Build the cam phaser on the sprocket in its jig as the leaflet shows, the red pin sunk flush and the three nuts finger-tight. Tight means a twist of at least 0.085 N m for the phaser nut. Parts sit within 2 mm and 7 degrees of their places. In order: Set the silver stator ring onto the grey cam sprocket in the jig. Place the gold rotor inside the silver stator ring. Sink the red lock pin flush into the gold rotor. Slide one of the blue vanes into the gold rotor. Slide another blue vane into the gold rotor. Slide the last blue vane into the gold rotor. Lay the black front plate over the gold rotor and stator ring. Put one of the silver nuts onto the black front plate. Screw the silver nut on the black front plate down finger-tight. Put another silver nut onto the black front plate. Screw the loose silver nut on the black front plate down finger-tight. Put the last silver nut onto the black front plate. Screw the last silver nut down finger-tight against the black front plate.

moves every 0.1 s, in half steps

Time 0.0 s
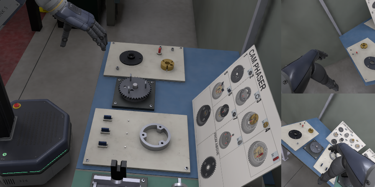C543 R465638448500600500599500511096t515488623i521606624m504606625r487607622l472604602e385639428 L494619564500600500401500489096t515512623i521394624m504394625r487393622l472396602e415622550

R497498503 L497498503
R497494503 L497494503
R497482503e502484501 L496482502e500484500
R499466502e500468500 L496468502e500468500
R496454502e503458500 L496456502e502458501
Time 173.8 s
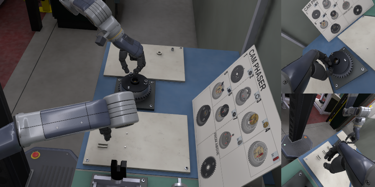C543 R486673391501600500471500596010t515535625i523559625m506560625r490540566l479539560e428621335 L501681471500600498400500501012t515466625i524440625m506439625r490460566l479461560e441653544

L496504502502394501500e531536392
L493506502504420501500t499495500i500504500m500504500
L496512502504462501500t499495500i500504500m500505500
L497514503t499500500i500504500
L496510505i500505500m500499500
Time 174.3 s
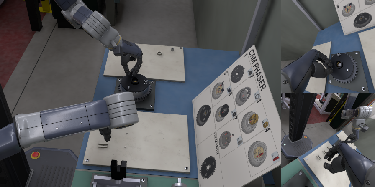C543 R486673391501600500471500596010t515535625i523559625m506560625r490540566l479539560e428621335 L501683471501600499411501455004t515464625i524446625m506444626r490460566l479461560e446658528

L496508505502524501500t500493498i499501500m500501499
L499506502502566501500t501485496i499503499m500504498r500500498l500500498e469490560
L499502502500596500500t502481494i498504497m500507497r500500497l501500497e471472594
L497502503500608500500t502480493i499505497
L497502503500608500500t502479492i498506497m499508496r500500497l501499497e504430607
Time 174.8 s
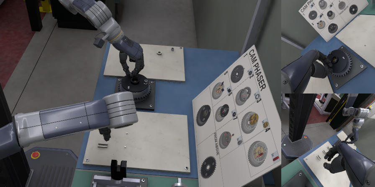C543 R485673391501600500471500596010t515535625i523559625m506560625r490540566l479539560e428621336 L501683472500600500404500527002t515462625i524446625m507444625r490460563l479461557e440653545

L497502503500606500500m499509496r500500497
L499504502500600500500l500500498
L499502502500590500500t501481493r500500497l500500498
L499502502500584500500
L499502502500582500500i498508497r500499497l500499498
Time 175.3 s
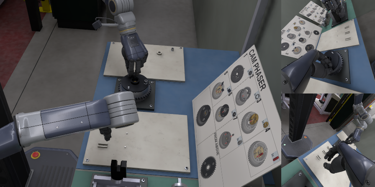C543 R486673391501600500471500596010t515535625i523559625m506560625r490540566l479539560e428621335 L501683472500600500460500592001t515461625i523445625m506445625r490460559l479460554e451628563

L500502500500580500500
L500502500498582499500
L500502500498592499500t500481493r499499498l500499498
L500502500500604500500
L498502499500610500500e579482423
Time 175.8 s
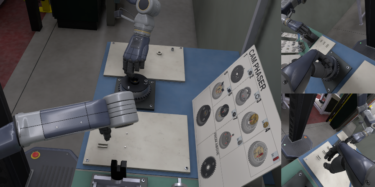C543 R486673391501600500471500596010t515535625i523559625m506560625r490540566l479539560e428621335 L501684472501600499544500590001t515461625i523445625m506445625r490458556l478459551e465623555

L498502499500612500500t500482493r500498499
L497502497500612500500e572472403
L497502497501610498500
L497502497503610500500
L496502499503612500500e539470407
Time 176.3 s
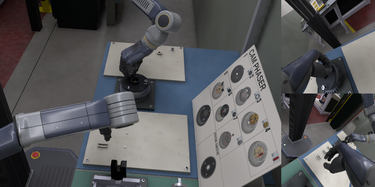C543 R486673391501600500471500596010t515535625i523559625m506560625r490540566l479539560e427621335 L501684472501600499600499506001t515461625i523445625m506445625r490457556l478459551e483616531

L496502499500612500500
L496500499502608501500t500484494i499507497m500507497e521472428
L494494500503572500500t500493498i500503499m500503499
L496488502502528501500t500501500i500499500m500499500
L496488502t500502500i499498500m500498500
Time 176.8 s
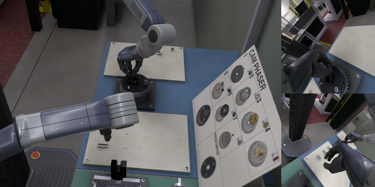C543 R486673391500600500471500596010t515535625i523559625m506560625r490540566l479539560e427621335 L501683471500600499584500446004t515463625i524444625m506444625r490457556l478459551e488610517

L496490502500502500500t500502500i500497500m500497500
Lt500503500i500496500m500496500
Lt500505499i500496500r500502504l500500502
Lt500503499r500501503l500501503
L499500502500496500500r500502507l501502506
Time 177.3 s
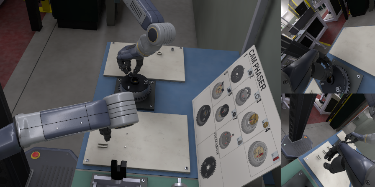C543 R486673391501600500471500596010t515535625i523559625m506560625r490540566l479539560e427621335 L501682471500600500584500445013t515467624i523440625m506440625r490458559l478459553e488609517

L499500502500462500500i500499500r500500504
L497498503498418499500m500499500r500500504l500500503e489520543
L499500504498398499500r500500502l500500502
L499500504499392502500r500500502l500500502e471524578
L497500503499392502500
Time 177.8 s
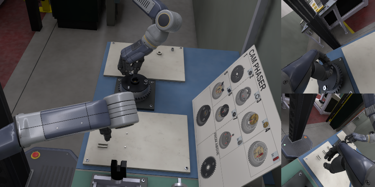C543 R486673391501600500471500596010t515535625i523559625m506560625r490540566l479539560e427621335 L501682472501600500597499525014t515467624i523439625m506439625r490459564l478460558e483614530

L497498503497392500500r500501501e452528591
L496498502497392500500r500501501l500500501
L496498505500392500500e433524588
L497498503500390500500
L496500502497392500500r500500501e430512571
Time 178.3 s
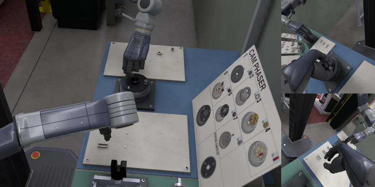C543 R486673391501600500471500596010t515535625i523559625m506560625r490540566l479539560e427621335 L501682472500600500527500596014t515467624i523439625m506439625r490460565l478461559e466621554

L496500502498400499500
L496500502500410500500e452504540
L494500498499418502500e444544518
L494500498497418500500e435580496
L497498500500416500500e441582480
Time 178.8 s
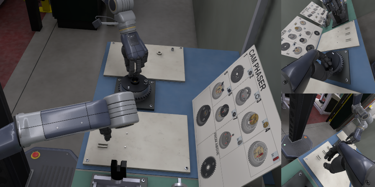C543 R486673391501600500471500596010t515535625i523559625m506560625r490540566l479539560e428621335 L501682472500600499445501584014t515467624i523439625m506439625r490459566l478460560e449631563

L498498499501412498500
L498500499501406498500
L500500500500400500500
L499500502502394501500e492576400
L497500500502392501500t500496500i500504500m501505500
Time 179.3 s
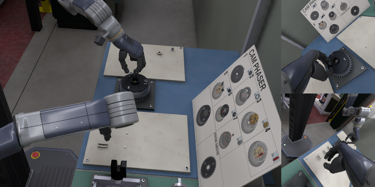C543 R486673391501600500471500596010t515535625i523559625m506560625r490540566l479539560e428621336 L501681471501600498400501505014t515467624i523439625m506439625r490459566l478460560e440653544

L497502500502394501500e530538393
L496506502503412503500t500496500i500504500m500505500
L496510502504452501500t500496500i500504500m500505500
L493514502t500496500i500504500m500505500
L495510503t500501500i500505500m500500499
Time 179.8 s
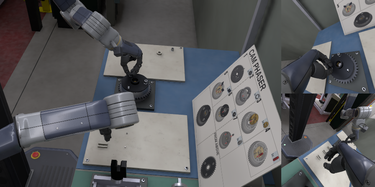C543 R486673391501600500471500596010t515535625i523559625m506560625r490540566l479539560e428621335 L501683472501600499411501454004t515464625i524445625m507444626r490459566l478460560e445659527

L496508502500518503500t500499499m500502499
L499504502502556501500t500492498i499502499m499505498r500500499l501500499e475494550
L499502502500588500500t501485495i499504497m499507497r500500497l501500498e469480584
L496502502500602500500t501482494i499505497m499508496l501500497
L496502505500608500500t501481493r500500497e499438608
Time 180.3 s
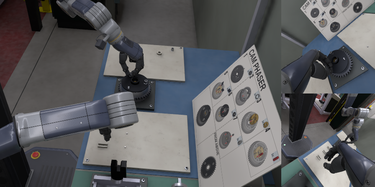C543 R485673391501600500471500596010t515535625i523559625m506560625r490540566l479539560e428621336 L501684471500600500402500521002t516463624i524447625m506445625r490460564l479460557e439655542

L497502503500606500500i498506498m500508497r500500497l500500498
L497502503500600500500t500483494r500500497l500500498
L499502502500592500500i498507497m500509496r500500497l500500498
L499502502500586500500
L499502502500582500500t499484494i498508497r500499497l500499498
